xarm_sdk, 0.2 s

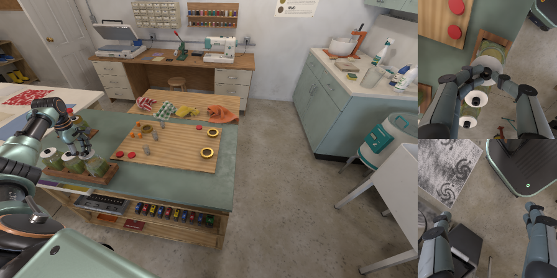R 51 -301 639, -18 -4 -98, 61 78 -14, 126, tips 0 -75 146, 12 74 147, -12 74 147. L 387 738 1033, 0 0 -100, -88 -48 0, 12, tips 0 15 145, 12 -15 146, -12 -13 146. Base. Camera 128 29 1588, 67 27 -69, 37 -93 0
right.set_servo_cartesian([51.5, -301.2, 638.9, -171.7, -6.6, 141.0])
right.set_gripper_position(850)
right.move_thumb(0.0, -74.9, 145.6)
right.move_index(11.5, 73.7, 146.7)
right.move_middle(-11.5, 73.7, 146.7)
left.set_servo_cartesian([387.4, 737.8, 1033.0, -179.9, -0.1, -61.3])
left.set_gripper_position(78)
left.move_thumb(0.0, 15.1, 144.8)
left.move_index(11.5, -14.6, 146.3)
left.move_middle(-11.5, -12.6, 145.7)
base.move(0.0, 0.0, 0.0)

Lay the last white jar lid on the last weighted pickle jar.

right.set_servo_cartesian([51.4, -300.6, 639.2, -171.6, -6.4, 141.0])
right.move_index(11.5, 73.6, 146.8)
right.move_middle(-11.5, 73.6, 146.8)
left.set_servo_cartesian([387.2, 739.0, 1032.1, -180.0, -0.1, -61.3])
left.set_gripper_position(0)
left.move_thumb(0.0, 2.8, 139.7)
left.move_index(11.5, -4.3, 142.4)
left.move_middle(-11.5, -3.7, 141.9)
base.move(1.0, -2.8, 0.4)
